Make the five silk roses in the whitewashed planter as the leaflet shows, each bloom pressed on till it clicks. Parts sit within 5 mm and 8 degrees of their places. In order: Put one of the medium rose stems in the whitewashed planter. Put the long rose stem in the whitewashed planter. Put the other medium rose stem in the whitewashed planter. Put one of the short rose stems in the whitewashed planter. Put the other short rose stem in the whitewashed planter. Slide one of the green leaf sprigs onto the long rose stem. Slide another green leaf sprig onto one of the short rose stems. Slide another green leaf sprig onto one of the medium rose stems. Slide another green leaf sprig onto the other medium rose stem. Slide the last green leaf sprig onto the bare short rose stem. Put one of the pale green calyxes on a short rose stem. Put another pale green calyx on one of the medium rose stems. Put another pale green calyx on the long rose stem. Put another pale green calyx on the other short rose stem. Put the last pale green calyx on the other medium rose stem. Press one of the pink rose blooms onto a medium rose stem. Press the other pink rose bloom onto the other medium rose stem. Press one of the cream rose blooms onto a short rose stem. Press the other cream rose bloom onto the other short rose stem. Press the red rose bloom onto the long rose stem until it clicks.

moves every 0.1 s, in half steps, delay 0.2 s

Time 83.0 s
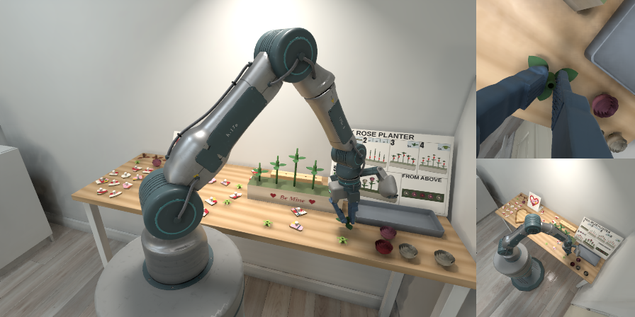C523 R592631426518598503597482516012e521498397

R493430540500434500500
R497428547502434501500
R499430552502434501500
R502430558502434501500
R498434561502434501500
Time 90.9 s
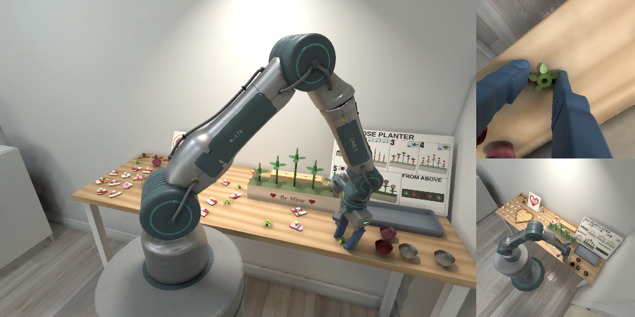C523 R582639416494599516470483594034e529502389

R510378546500518500500
R517386569500520500500
R521400587501520503500
R523418605502520501500
R525430614502518501500
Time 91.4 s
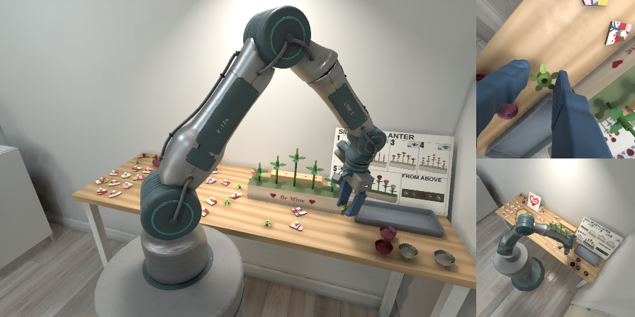C523 R585614429497599517484483597034e516492391

R525440620500518500500
R527450619501518498500
R523474601503516499500
R515498573503514499500
R510508539
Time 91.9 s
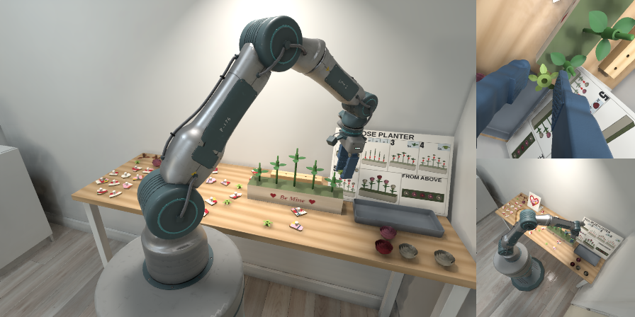C523 R592601460500599516501484599034e517497403

R504504518503504499500
hold
R498498499
hold
hold
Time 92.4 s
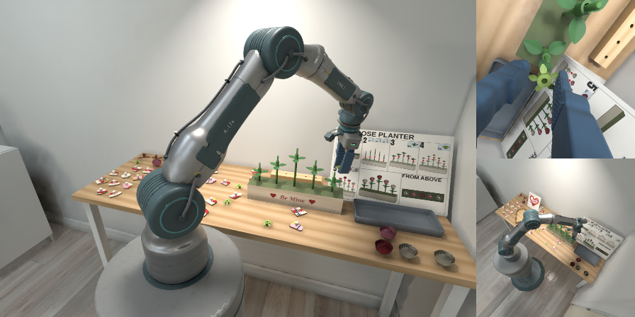C523 R593602464500598517504483598034e519500406

R485502501
R473506504
R473506506
R482506502
R492514499
R496518499
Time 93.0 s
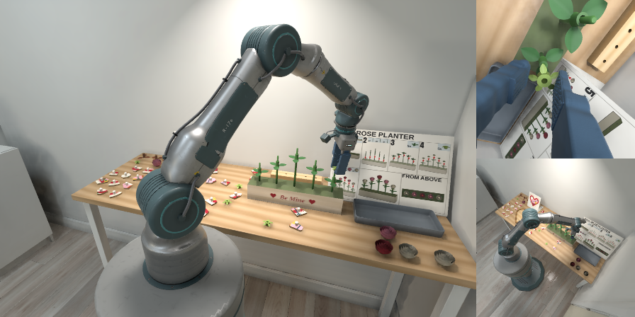C523 R589604465501598517504483598034e517498407

R496514499
hold
hold
hold
hold
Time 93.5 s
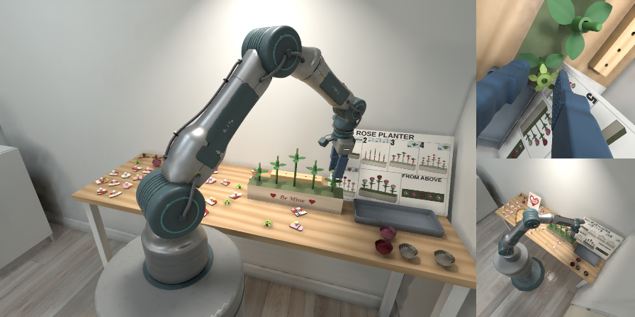C523 R589607465500598517504483598034e517499407

R501512498
R501526498500500500514
R500524500500500500510
hold
R496496499
hold
